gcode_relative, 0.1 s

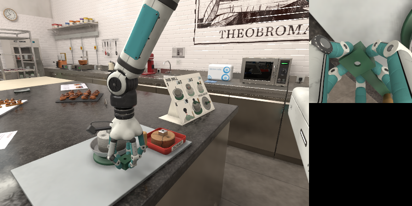R 572 77 80, 0 0 -100, -9 -100 0, 34, tips 0 -32 146, 25 -7 146, 13 17 146, -12 18 145, -24 -7 146. Camera 229 457 411, 51 -82 -27, -85 -53 -1

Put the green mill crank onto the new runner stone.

G91 G1 X1.9 Y-0.8 Z10.7 A0.0 B0.0 C0.0 S19.4
